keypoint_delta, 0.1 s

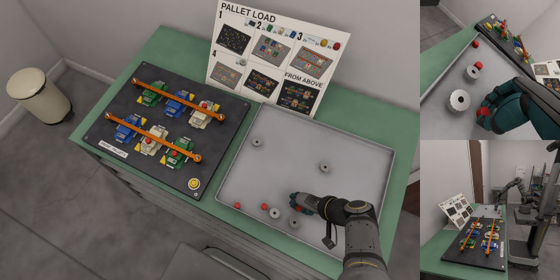R 213 849 179, 0 100 0, -72 0 69, 12, tips 12 27 104, 20 51 106, 5 52 105. Base. Camera 869, -6 90 44, 100 7 0

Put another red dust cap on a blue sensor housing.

R500496500491500508509500491t501509497i499494498m500496498 B500500500
